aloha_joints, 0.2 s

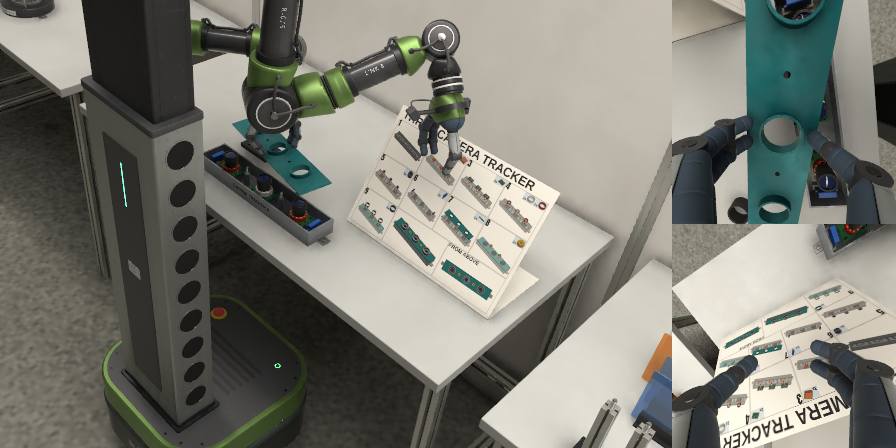R joints 32 -13 128 -41 -103 -114, 291 -436 273, 0 0 -100, 39 92 0, 57, tips 0 -38 145, 12 37 147, -12 36 146. L joints -55 -13 105 26 -112 41, 206 -37 129, 10 -17 -98, -95 28 -14, 59, tips 0 34 145, 12 -41 147, -12 -41 147. Torso joints 816. Base. Camera -795 -1145 1123, 58 52 -63, 71 -70 8
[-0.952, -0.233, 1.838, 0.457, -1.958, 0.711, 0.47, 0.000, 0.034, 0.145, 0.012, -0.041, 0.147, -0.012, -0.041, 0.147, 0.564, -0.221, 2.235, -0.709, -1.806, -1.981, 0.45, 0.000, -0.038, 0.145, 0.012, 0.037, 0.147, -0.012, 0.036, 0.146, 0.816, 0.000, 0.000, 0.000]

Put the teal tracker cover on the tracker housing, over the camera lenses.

[-1.029, -0.191, 1.747, 0.579, -1.916, 1.018, 0.35, 0.000, -0.002, 0.131, 0.012, -0.010, 0.140, -0.012, -0.010, 0.139, 0.564, -0.222, 2.236, -0.709, -1.806, -1.981, 0.46, 0.000, -0.037, 0.145, 0.012, 0.037, 0.147, -0.012, 0.036, 0.146, 0.816, 0.000, 0.000, 0.000]
